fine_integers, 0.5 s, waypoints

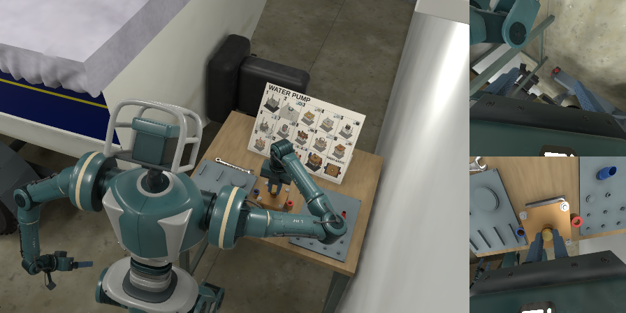R 372 -300 945, 0 0 -100, -8 -100 0, 20. L 83 390 557, 61 -46 -64, 18 87 -46, 110. Base. Camera -761 -391 2283, 67 15 -72, 27 -96 6
37201,-29997,94525,-31378,1258,6,1988,8250,39044,55673,69,23628,-6590,11000,0,0,0

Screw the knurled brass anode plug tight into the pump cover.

37345,-29750,94316,-25263,18682,-10,1186,8247,39043,55679,69,23628,-6589,11000,-4,0,-1
